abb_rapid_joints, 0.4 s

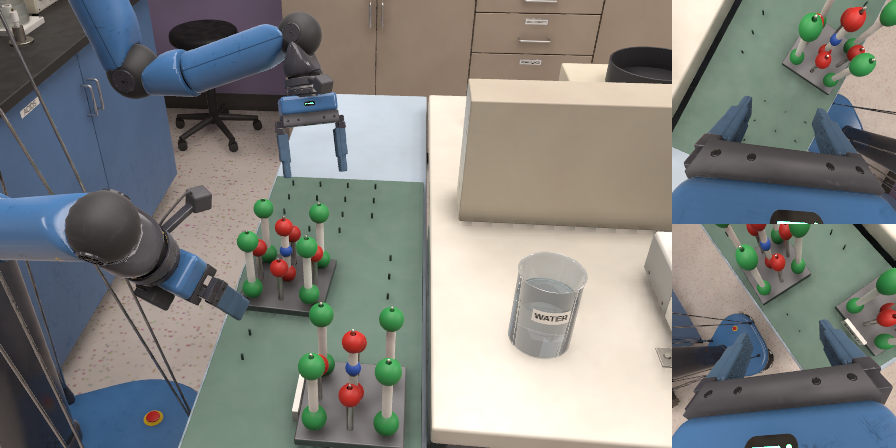R joints 21 0 110 36 -106 103, 453 -221 136, 22 53 -82, 93 -38 0, 94. L joints 1 9 102 27 -99 119, 526 122 139, 18 -44 -88, -92 -39 0, 85. Torso joints 843. Base. Camera 752 -860 714, -16 81 -57, 98 18 -2
T_ROB_R: MoveAbsJ [20.9,0.0,110.2,36.4,-105.7,103.0], vmax, fine, tool0;
T_ROB_R: g_MoveTo 94.0;
T_ROB_L: MoveAbsJ [0.6,9.4,101.7,26.5,-98.8,119.2], vmax, fine, tool0;
T_ROB_L: g_MoveTo 85.4;
Set_torso [843.0];
Set_base [0.0,0.0,0.0];

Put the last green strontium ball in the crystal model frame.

T_ROB_R: MoveAbsJ [20.8,0.0,110.2,36.4,-105.6,103.0], vmax, fine, tool0;
T_ROB_L: MoveAbsJ [2.2,8.9,102.0,26.7,-99.3,117.6], vmax, fine, tool0;
T_ROB_L: g_MoveTo 93.8;
